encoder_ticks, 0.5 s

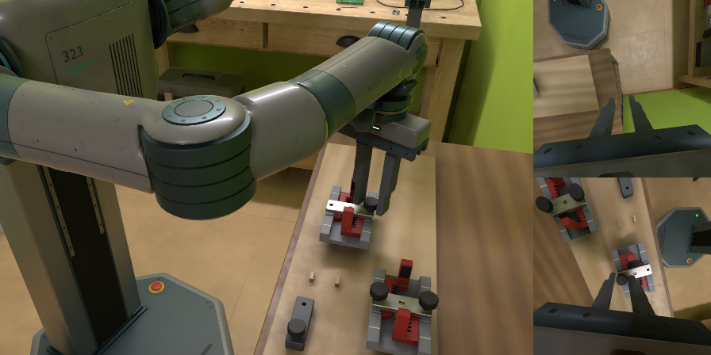R joints 95 1 -90 84 95 -91 2, 575 116 85, 0 0 -100, -99 16 0, 32. L joints 118 76 -101 107 102 -103 49, 491 501 186, 0 0 -100, -29 96 0, 33. Torso joints 638. Base. Camera 767 -527 608, -42 69 -59, 85 52 -1
3128,2062,1024,3006,3127,1018,2074,32,3391,2908,901,3268,3205,871,2610,33,638,0,0,2048

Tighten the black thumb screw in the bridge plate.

3110,2062,1040,3005,3107,1004,1268,32,3386,2910,899,3272,3201,877,2610,33,643,0,0,2048
